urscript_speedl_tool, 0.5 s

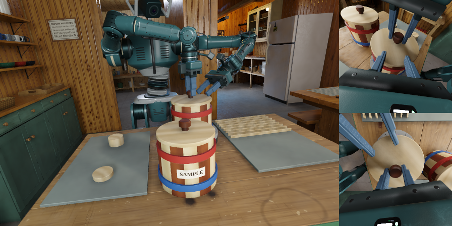R 74 160 724, 0 100 0, 33 0 -94, 33. L 133 172 761, -75 49 -45, -51 0 86, 50. Base. Camera 372, -2 32 95, 100 8 0

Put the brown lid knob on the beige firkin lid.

speedl(in_tool([0.000, 0.001, 0.000, -0.01, 0.00, 0.27]), a=5) # right
rq_move(190) # right
speedl(in_tool([0.000, 0.000, 0.000, 0.00, 0.00, 0.00]), a=5) # left
rq_move(140) # left
set_base([0.000, 0.000, 0.000])
